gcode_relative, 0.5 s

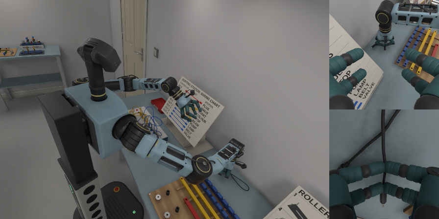R 503 -498 14, 0 0 -100, -94 -33 0, 0, tips 19 -5 108, 19 6 108, -19 5 108, -19 -7 108. L 446 -269 319, 21 -79 -58, -97 -26 0, 56, tips 19 36 119, 19 -36 119, -19 -36 119, -19 37 119. Base. Camera -220 -627 862, 61 54 -58, 70 -70 9

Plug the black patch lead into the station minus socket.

T1 G91 G1 X-5.3 Y0.3 Z53.3 A-0.5 B-0.5 C1.3 S0.0
T1 M100 (thumb) 0.0 1.3 -0.9
T1 M100 (index) 0.0 -1.5 -1.2
T1 M100 (middle) 0.0 -1.6 -1.4
T1 M100 (ring) 0.0 1.9 -0.6
T2 G91 G1 X0.0 Y0.0 Z0.0 A0.0 B0.0 C0.0 S56.8
